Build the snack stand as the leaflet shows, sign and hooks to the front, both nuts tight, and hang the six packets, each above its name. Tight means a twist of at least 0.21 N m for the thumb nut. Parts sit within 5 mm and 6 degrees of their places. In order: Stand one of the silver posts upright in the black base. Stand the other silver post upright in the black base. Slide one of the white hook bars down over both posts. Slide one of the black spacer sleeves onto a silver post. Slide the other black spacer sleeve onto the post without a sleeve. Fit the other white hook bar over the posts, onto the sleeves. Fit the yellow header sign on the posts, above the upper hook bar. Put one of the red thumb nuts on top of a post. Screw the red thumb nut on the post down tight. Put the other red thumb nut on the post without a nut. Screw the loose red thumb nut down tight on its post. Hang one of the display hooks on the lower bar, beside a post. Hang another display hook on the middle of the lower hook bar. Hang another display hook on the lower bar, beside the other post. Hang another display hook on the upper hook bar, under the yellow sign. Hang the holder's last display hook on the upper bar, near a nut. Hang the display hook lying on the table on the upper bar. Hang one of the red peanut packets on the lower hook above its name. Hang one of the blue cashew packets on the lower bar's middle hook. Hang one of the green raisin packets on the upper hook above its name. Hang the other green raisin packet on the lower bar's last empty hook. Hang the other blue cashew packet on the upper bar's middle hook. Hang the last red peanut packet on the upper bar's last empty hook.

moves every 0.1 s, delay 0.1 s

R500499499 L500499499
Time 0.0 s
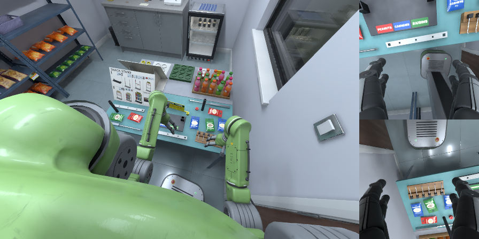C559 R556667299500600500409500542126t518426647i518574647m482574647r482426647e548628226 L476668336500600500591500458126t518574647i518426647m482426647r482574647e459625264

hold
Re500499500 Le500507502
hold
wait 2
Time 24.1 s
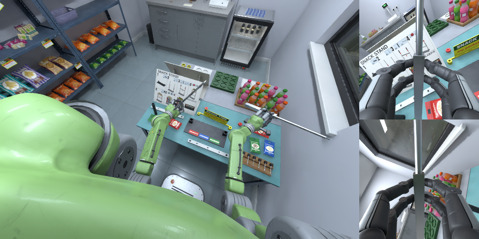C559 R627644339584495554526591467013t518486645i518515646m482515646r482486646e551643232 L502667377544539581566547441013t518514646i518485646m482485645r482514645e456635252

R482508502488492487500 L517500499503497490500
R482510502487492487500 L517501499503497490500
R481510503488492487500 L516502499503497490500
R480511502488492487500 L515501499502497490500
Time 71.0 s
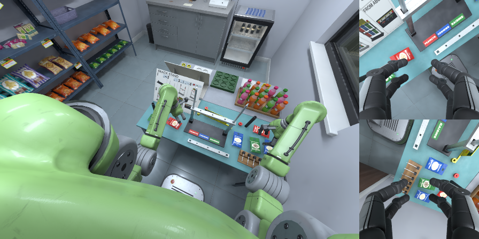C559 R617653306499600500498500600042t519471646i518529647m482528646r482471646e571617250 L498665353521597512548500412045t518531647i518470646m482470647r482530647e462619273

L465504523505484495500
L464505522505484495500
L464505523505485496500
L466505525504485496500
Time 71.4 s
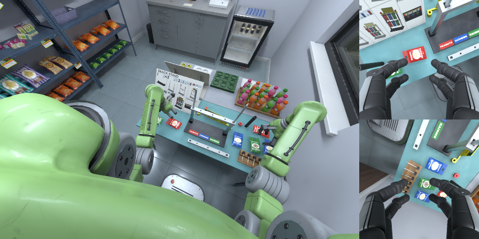C559 R617653306499600500498500600042t519471646i518529647m482528646r482471646e571617250 L483667363525594522567500426045t518531647i518470646m482470647r482530647e460621274

L467508527505485497500
L467512526505485497500
L467515527506486498500
L468515529506486498500
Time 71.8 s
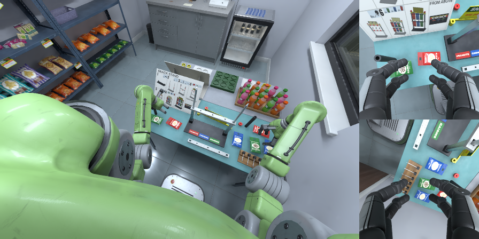C559 R617653306499600500498500600042t519471646i518529647m482528646r482471646e571617250 L470671375524591533582499442045t518531647i518470646m482470647r482530647e458623278

L469515530506486498500
L470513530506486498500
L473511527505487499500
L476509524505489499500
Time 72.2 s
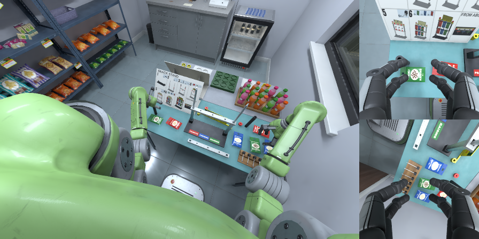C559 R617653306499600500498500600042t519471646i518529647m482528646r482471646e571617250 L456678389520588544592499460045t518531647i518470646m482470647r482530647e455625285

L481508518504491499500
L487506513503493500500
L493503507502496500500
hold
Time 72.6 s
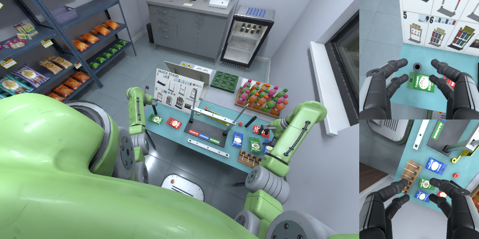C559 R617653306499600500498500600042t519471646i518529647m482528646r482471646e572617249 L448681397515585550596499473045t518531647i518470646m482470647r482530647e453625290

hold
L501499499
hold
hold
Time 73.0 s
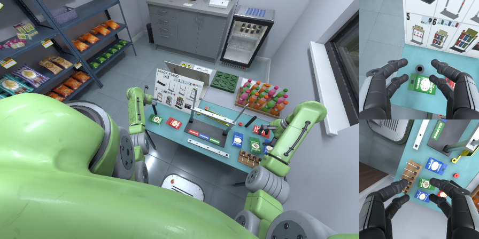C559 R617653306499600500498500600042t519471646i518529647m482528646r482471646e571617250 L448682398515585551596499474045t518531647i518470646m482470647r482530647e453625291

L502499499
hold
hold
L500500499t500499500m500501500
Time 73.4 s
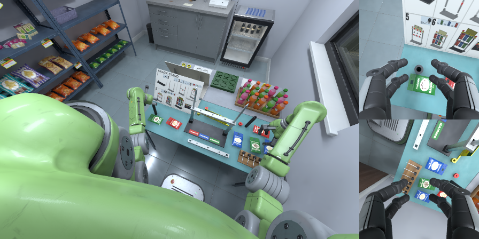C559 R617653306499600500498500600042t519471646i518529647m482528646r482471646e572617249 L448682398515585551596499474045t518531647i518470646m482470647r482530647e453625291

L499503498499501501500i500501500m500502500r500498500
L499507497498502501500t500491498i500512497m500513497r500488497
L499512495497503501500t500498500i500502500m500502500r500498500
L499516494496504502500t500494499i500507499m500508498r500493499
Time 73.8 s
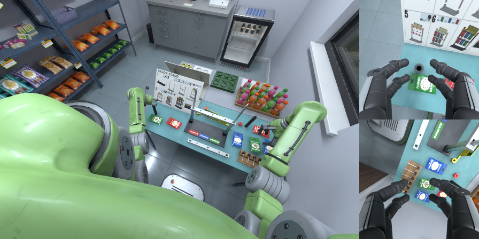C559 R617653306499600500498500600042t519471646i518529647m482528646r482471646e571617250 L448684398515586549596500472035t518526646i518475645m482476646r482524645e453625291

L499517494496504502500t500502501i500497501m500496501r500504501
L499516495496504501500i500498501r500503501
L499516497
L500516498499501501500
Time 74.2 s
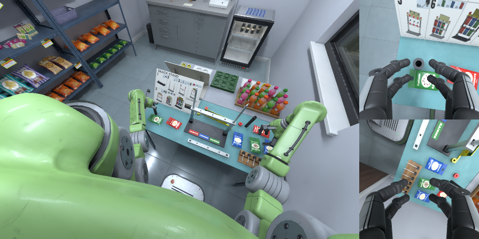C559 R617653306499600500498500600042t519471646i518529647m482528646r482471646e571617249 L447691396516589543594500466037t518527647i518474646m482474646r482526646e452626293

L500516499
L500516499
L500515499
L500513498
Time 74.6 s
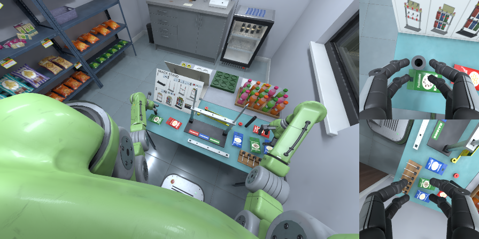C559 R617653306499600500498500600042t519471646i518529647m482528646r482471646e571617249 L447699396515589543594500466038t518527647i518473647m482474646r482527647e452627295

L500510499
L499507499
hold
hold
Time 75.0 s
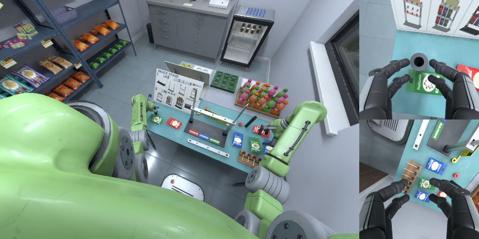C559 R617653306499600500498500600042t519471646i518529647m482528646r482471646e572617249 L447703396515589543594501466038t518527647i518473647m482473646r482527647e452628296

hold
Lt500495500i500505500m500505500r500495500
Le499503502
Lt500495500i500505500r500495500
Lt500495500i500505500m500505500r500495500
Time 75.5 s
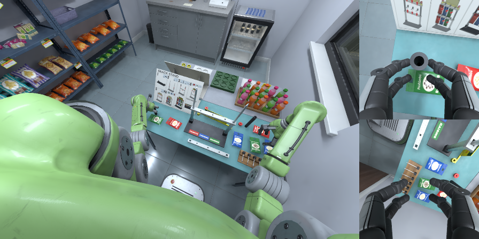C559 R617653306499600500498500600042t519471646i518529647m482528646r482471646e571617249 L447703396515589543594501466029t518523647i518477647m482477646r482523647e452628296

Lt500495500i500505500m500505500r500495500
Lt500495500i500505500r500495500
Lt500495500i500502500m500505500r500495500
Lt500500499i500500499m500505500r500495500
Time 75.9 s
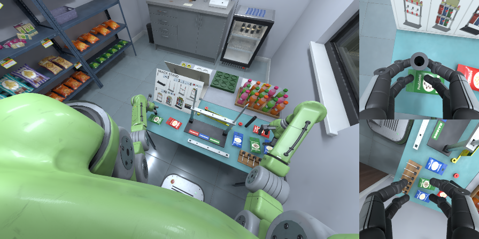C559 R617653306499600500498500600042t519471646i518529647m482528646r482471646e572617249 L447703396515589543594501466021t519518647i518481647m482482646r482518647e452628296

Lt500501499i500500499r500495500
Lm500505500r500495500
Lm500505500r500495500
Lm500505500r500495500
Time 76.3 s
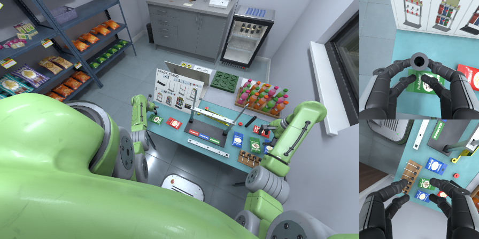C559 R617653306499600500498500600042t519471646i518529647m482528646r482471646e572617249 L447703396515589543594501466023t518519646i518480646m482488647r482512647e452628295

Lm500505500r500495500
Lm500505500r500494500
Lm500503500r500498500
Lt500491497i500513496m500511494r500488494
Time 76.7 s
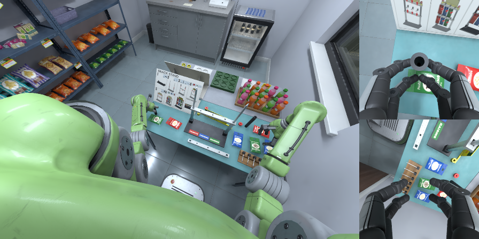C559 R617653306499600500498500600042t519471646i518529647m482528646r482471646e572617249 L447703396515589543594501466023t518519646i518480646m482493647r482507647e452628296

Lt500483493i500525490m500523487r500477486
Lt500477489i500532484m500530480r500469479
Lr500471481
L501493499t500479491i500530485m500529482
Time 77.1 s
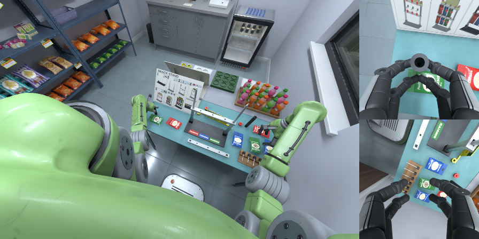C559 R617653306499600500498500600042t519471646i518529647m482528646r482471646e572617249 L447703396515589543594501466017t518516645i518483646m482495645r482505645e452628296

L501482499500500499500
L502470499t500483492i500527487m500525485r500474484
L503460498t500485494i500523490m500521488r500478487e501495497
L508456497500501500500t500483493i500526488m500524486r500475485e503494496
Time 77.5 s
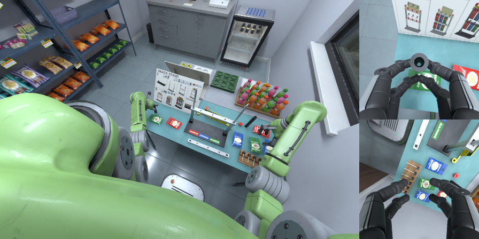C559 R617653306499600500498500600042t519471646i518529647m482528646r482471646e572617249 L448694395516589543594500466017t518516645i518483646m482495645r482505646e452627294

L513455496t500481491i500529485m500527483r500472482e504492496
L518456496t500480490i500530484m500528482r500471481e505491497
L521457495499500499500i500530485
L521458495
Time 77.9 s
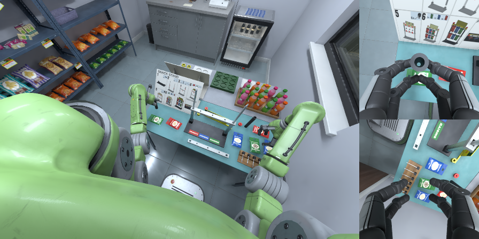C559 R617654306499600500498500600042t519471646i518529647m482528646r482471646e571618249 L454677394516589543594500465017t518516645i518483646m482495645r482505646e454626292

L520458495
L519457495
L520456493
L521455493
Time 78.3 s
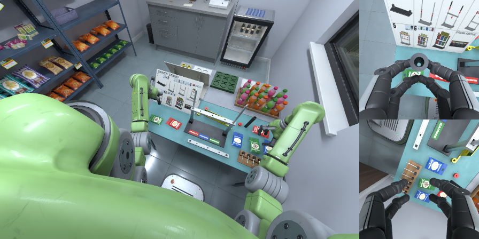C559 R617654306499600500498500600042t519471646i518529647m482528646r482471646e571618249 L462659392516589543594500466016t518516645i518483646m482495645r482505646e456621290

L521455494
L522455495
L524455494
L525456494500501500500
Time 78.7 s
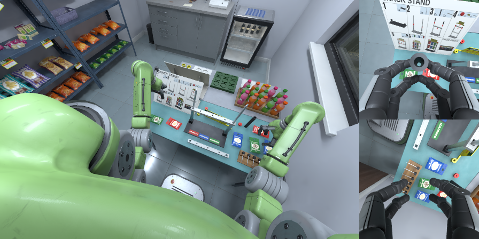C559 R617654306499600500498500600042t519471646i518529647m482528646r482471646e571618249 L471641390516589543594499466016t518516645i518483646m482495645r482505646e459614291

L526459493500502500500e508486510
L527462492499504500500e509489513
L528464493499505500500e509490515
L528464494500506499500e510486514
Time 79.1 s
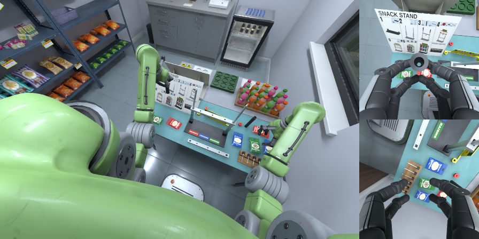C559 R617654306499600500498500600042t519471646i518529647m482528646r482471646e571617249 L482624387517589542593500462016t518516645i518483646m482495645r482505646e462608295

L529464493500506499500e511485514
L529464491500506500500e512483513
Re501501501 L528465490500506500500t500483493i500528487m500526485r500474484e512482513
L529467490500506500500t500484493i500525488m500524486r500476485
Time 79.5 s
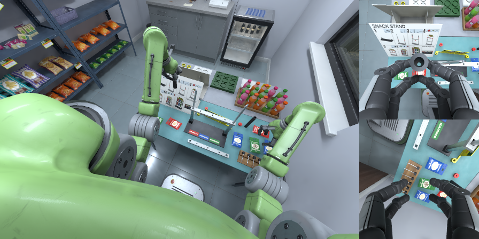C559 R617654306499600500498500600042t519471646i518529647m482528646r482471646e571618249 L494609383521589540589500454016t518516645i518483646m482495645r482505646e467602299

L530471490499505500500t500491497i500516494m500515493r500484492
L533478488499504499500t500492497i499514495m500513494r500487493e515485505
L536486485500503499500m500513494r500487494e517496503
L537494484e518501499
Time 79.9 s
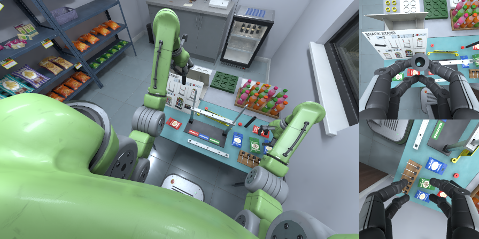C559 R617654306499600500498500600042t519471646i518529647m482528646r482471646e571618249 L508598379524589538586499449018t518517646i518483646m482494646r482505646e472594302

L534499484i499514495
L528502486
L520502490
L511501494
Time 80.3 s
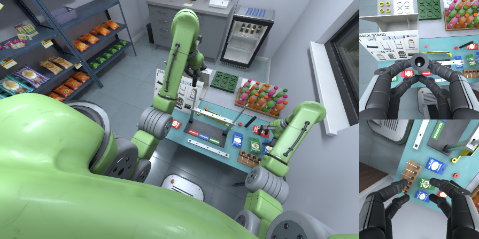C559 R617653306499600500498500600042t519471646i518529647m482528646r482471646e571617249 L521598373524589538585500448018t518517646i518483646m482494646r482505646e478594300

hold
L500500499
hold
L499499499
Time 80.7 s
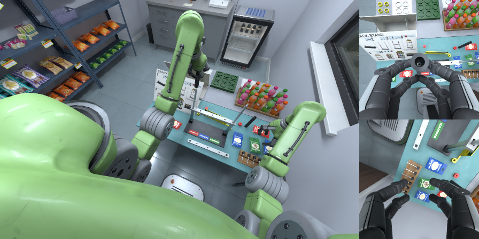C559 R617653306499600500498500600042t519471646i518529647m482528646r482471646e571617249 L523598372524589538585499448018t518517646i518483646m482494646r482505646e480594299

hold
hold
L498499498
L497499498
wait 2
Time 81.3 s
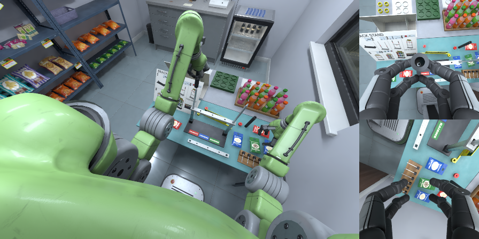C559 R617653306499600500498500600042t519471646i518529647m482528646r482471646e571617249 L523598372524589538585499448018t518517646i518483646m482494646r482505646e479594299

hold
L500499499
L501500499i499514495r500486493
L501502498i499514495
L501503498i499514495
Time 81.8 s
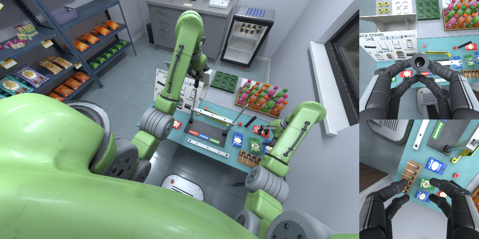C559 R617653306499600500498500600042t519471646i518529647m482528646r482471646e571617249 L523598372524589538585499448018t518517646i518483646m482494646r482505646e480594299

L501504499i499514495
L500505499i499514495
L500506499i499514495
L499506498i499514495
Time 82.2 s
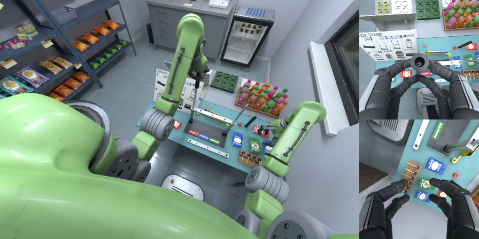C559 R617653306499600500498500600042t519471646i518529647m482528646r482471646e571617249 L524600372524589538585499448018t518517646i518483646m482494646r482505646e480596299

L499505499i498514495
L499505499i498514495
L499505499i498514495
L499505499i498514495
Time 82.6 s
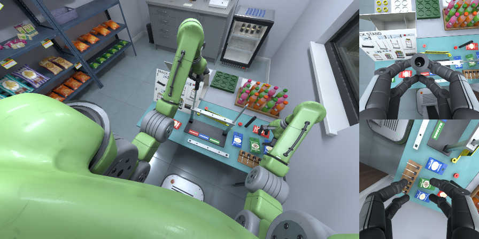C559 R617653306499600500498500600042t519471646i518529647m482528646r482471646e571617249 L524603372524589538585499448018t518517646i518483646m482494646r482505646e480598298

L499505499i498514495
L499505499i498514495
L499505499i498514495
L500504498i498514495
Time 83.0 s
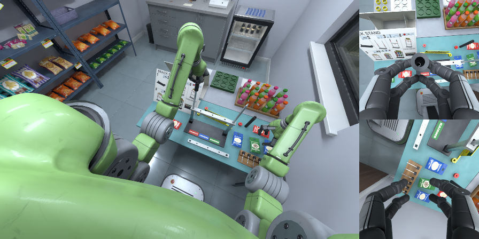C559 R617653306499600500498500600042t519471646i518529647m482528646r482471646e571617249 L524605372524589538585499448018t518517646i518483646m482494646r482505646e479600298

L500505498i498514495
L499505499i498514495
L499504500i498514495
L498503499i498514495
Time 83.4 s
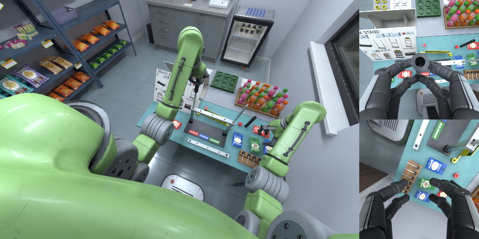C559 R617653306499600500498500600042t519471646i518529647m482528646r482471646e571617249 L524608371524589538585499448018t518517646i518483646m482494646r482505646e479601297

L498503499i498514495
L498503499i498514495
Li498514495
Li498514495
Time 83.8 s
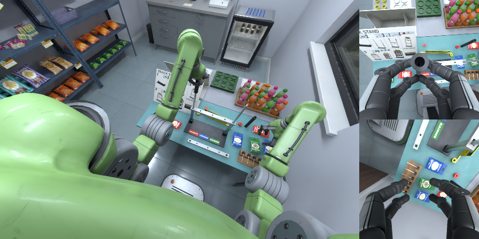C559 R617653306499600500498500600042t519471646i518529647m482528646r482471646e571617249 L524609372524589538585499448018t518517646i518483646m482494646r482505646e479602297

Li498514495
Li498514495
Li498514495
L499502499i498514495
L499507499i498514495
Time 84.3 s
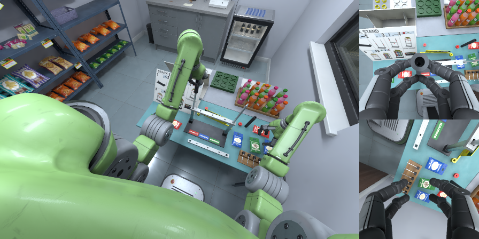C559 R617653306499600500498500600042t519471646i518529647m482528646r482471646e571617249 L524610372524589538585499448018t518517646i518483646m482494646r482505646e479602297

L499512499i498514495
L498516499i498514495
L498518500i498514495
L499519499t501491497i498514495
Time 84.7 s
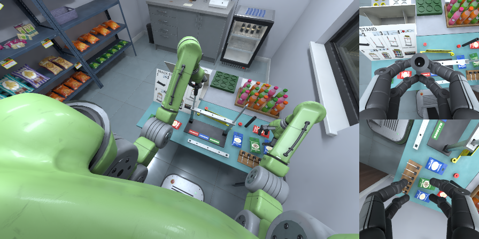C559 R617653306499600500498500600042t519471646i518529647m482528646r482471646e571617249 L524616372524589538585499448018t518517646i518483646m482494646r482505646e478606296

L499519499i497514495
L500519499i497514495
L500519499i497514495
L499518498i497514495
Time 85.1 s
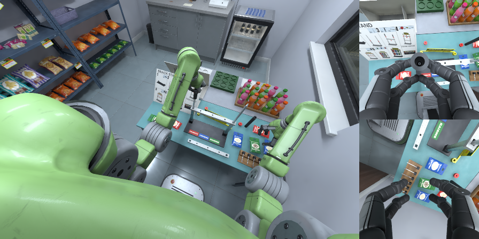C559 R617653306499600500498500600042t519471646i518529647m482528646r482471646e571617249 L524624372524589538585499448018t519517646i518483646m482494646r482505646e477611294

L498518498i498514495
L498520497i498514495
L499520497i498514495
L499519498i498514495
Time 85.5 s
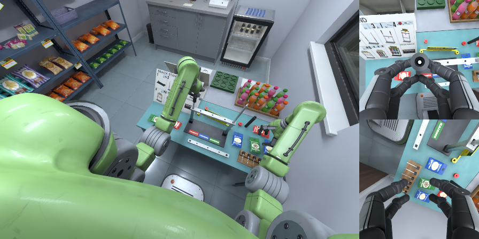C559 R617653306499600500498500600042t519471646i518529647m482528646r482471646e571617249 L524632371524589538585499448018t519517646i518483646m482494646r482505646e475615291

L499519499500500500500i498514495
L499520499i498514495
L499519499i498514495
L499516499i498514495
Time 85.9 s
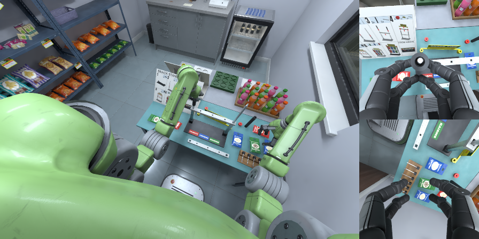C559 R617653306499600500498500600042t519471646i518529647m482528646r482471646e571617250 L524641371524589538585499448018t519517646i518483646m482494646r482505646e474619289

L499513499i498514495
L499509499i498514495
L499505499i498514495
Li498514495
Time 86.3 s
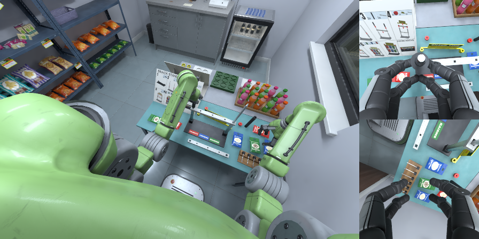C559 R617653306499600500498500600042t519471646i518529647m482528646r482471646e571617250 L524646371524589538585499448018t519517646i518483646m482494646r482505646e473621287

Li498514495
Li498514495
Li498514495
L499500499i498514495
Li498514495
L499501498i499513495
L499502498i499513495
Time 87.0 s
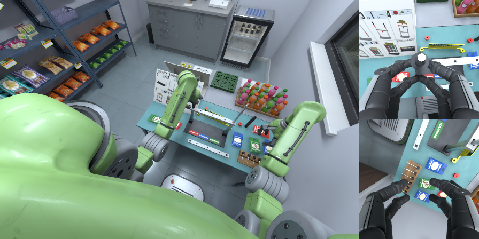C559 R617653306499600500498500600042t519471646i518529647m482528646r482471646e571617250 L524647371524589538585499448018t519517646i518483646m482494646r482505646e473622287

L499504499i499514495
L500504499i499514495
L500504499i499513495
L499504499
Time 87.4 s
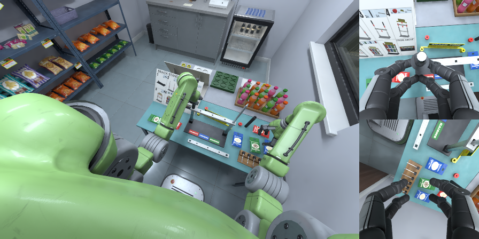C559 R617653306499600500498500600042t519471646i518529647m482528646r482471646e571617250 L524648371524589538585499448018t519517646i518483646m482494646r482505646e473622287

L499504499
L500503499
L500503499
L500504500
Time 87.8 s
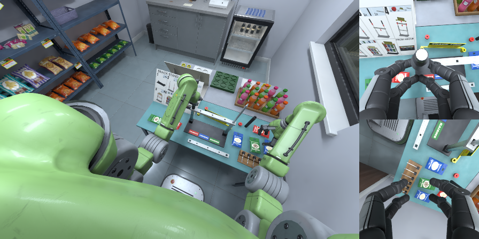C559 R617653306499600500498500600042t519471646i518529647m482528646r482471646e571617250 L524650371524589538585499448018t519517646i518483646m482494646r482505646e472623286

L499504500
L499499499t499489496i499516494m500515492r500484492
Lt499488495i499518493m500518491r500481490
hold
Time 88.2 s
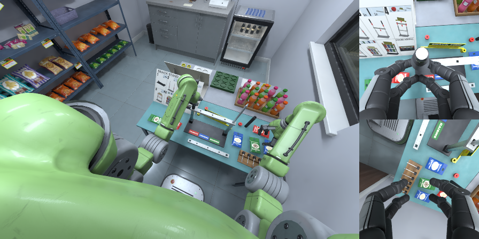C559 R617653306499600500498500600042t519471646i518529647m482528646r482471646e571617250 L524651372524589538585499448017t519517646i518483646m482495646r482505646e472623287

Lt500487495
Li499519492
hold
Lt500489495i499517493m500516491r500483491
Lt500495499i500508498m500508497r500492497
Lt500501500i500500501m500500501r500501500
Li500499500m500499500
Lt500501499i500499499m500499499r500501499
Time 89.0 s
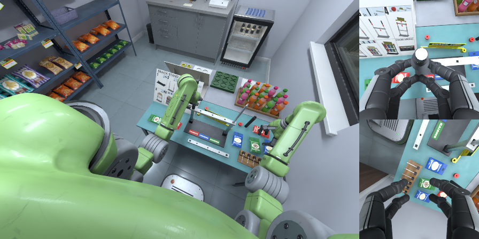C559 R617653306499600500498500600042t519471646i518529647m482528646r482471646e571617250 L524651371524589538585499448020t518518646i518482647m482493647r482507647e472623286

Lt500502499i500498499m500498499r500501499
Lt500504500i500496500m500496500r500503500
Lt500510500i500490500m500485500r500515500
Lt500510501i500489501m500481501r500519501
Lt500506501i500493501
